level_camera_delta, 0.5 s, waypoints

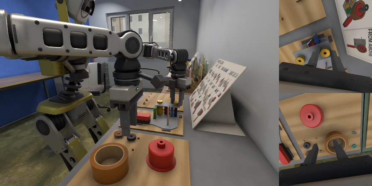R -31 200 341, 0 100 0, -29 0 -96, 44. L 169 243 621, 0 100 1, 64 0 -76, 33. Base. Camera 323, -1 30 95, 100 2 0

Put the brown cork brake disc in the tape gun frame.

R478521549510551517510 L494465539500500500500 B500500500
